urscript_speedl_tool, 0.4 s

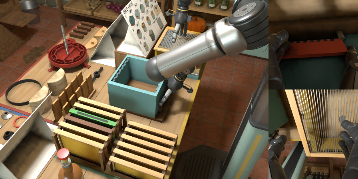R 249 839 1326, -9 98 -16, 45 18 88, 110, tips 0 -65 145, 23 63 147, 0 63 147, -23 63 147. L 169 1008 1008, -33 94 11, -48 -7 -87, 118, tips 0 79 143, 23 -58 149, 0 -57 148, -23 -78 144. Base. Camera 1084, 0 69 72, 100 1 0

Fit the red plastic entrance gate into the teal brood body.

speedl(in_tool([0.000, 0.000, 0.000, 0.00, 0.00, 0.00]), a=5) # right
rq_move(33) # right
set_thumb([0.000, 0.000, 0.000]) # right
set_index([0.000, 0.000, 0.000]) # right
set_middle([0.000, 0.000, 0.000]) # right
set_ring([0.000, 0.000, 0.000]) # right
speedl(in_tool([0.012, -0.003, 0.034, 0.00, 0.08, 0.00]), a=5) # left
rq_move(46) # left
set_thumb([0.000, 0.007, -0.003]) # left
set_index([0.000, -0.008, -0.002]) # left
set_middle([0.000, -0.007, -0.002]) # left
set_ring([0.000, -0.019, -0.006]) # left
set_base([0.000, 0.000, 0.000])
